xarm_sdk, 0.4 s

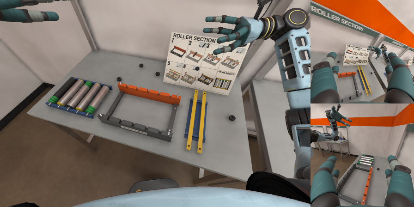R 520 -246 411, 9 99 -11, 100 -9 3, 112, tips 19 -66 131, 19 66 131, -19 66 131, -19 -66 131. L 405 129 552, 62 -76 -20, -64 -64 42, 112, tips 19 66 131, 19 -66 131, -19 -66 131, -19 66 131. Base. Camera 124 -11 613, 58 -6 -81, -11 -99 0
right.set_servo_cartesian([519.6, -245.7, 411.5, 162.7, -83.3, 102.2])
right.set_gripper_position(850)
right.move_thumb(18.6, -65.8, 131.2)
right.move_index(18.6, 65.7, 131.2)
right.move_middle(-18.6, 65.7, 131.2)
right.move_ring(-18.6, -65.7, 131.2)
left.set_servo_cartesian([405.4, 128.9, 552.2, 115.5, -62.6, 16.7])
left.set_gripper_position(850)
left.move_thumb(18.6, 66.1, 131.0)
left.move_index(18.6, -66.2, 131.0)
left.move_middle(-18.6, -66.2, 131.0)
left.move_ring(-18.6, 66.2, 131.0)
base.move(0.0, 0.0, 0.0)

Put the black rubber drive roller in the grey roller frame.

right.set_servo_cartesian([520.9, -243.4, 411.4, 163.2, -83.2, 101.7])
left.set_servo_cartesian([407.3, 131.4, 551.6, 115.3, -62.6, 16.8])
base.move(35.7, 56.8, -8.4)
